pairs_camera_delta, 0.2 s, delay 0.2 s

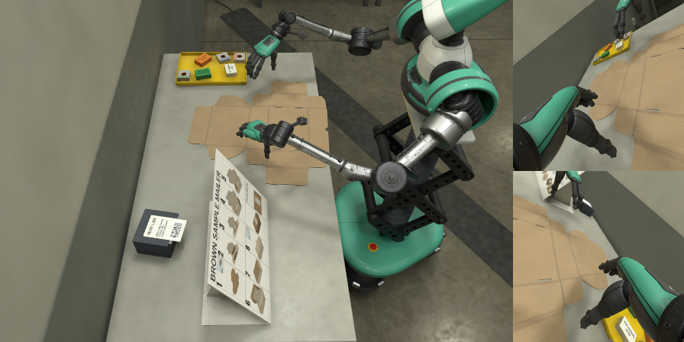R 29 -393 1736, -14 73 66, -68 41 -60, 96, tips 15 -12 123, 21 106 124, 4 106 125, -13 107 122, -28 104 102. L 2 -96 1492, -12 49 86, 58 74 -34, 96, tips 15 12 123, 20 -106 124, 4 -93 125, -12 -100 122, -28 -102 103. Base. Camera 1208, 0 -63 -77

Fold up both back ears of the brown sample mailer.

R: position x=+0 y=+0 z=+0 thumb thumb_x=+0 thumb_y=+0 thumb_z=+0 | L: position x=+0 y=+0 z=+0 grip=-25 index index_x=-5 index_y=+0 index_z=+0 middle middle_x=+2 middle_y=+49 middle_z=-46 ring ring_x=+3 ring_y=+60 ring_z=-55 little little_x=+7 little_y=+64 little_z=-41 | base forward=+0 left=+0 turn_left=+0.0
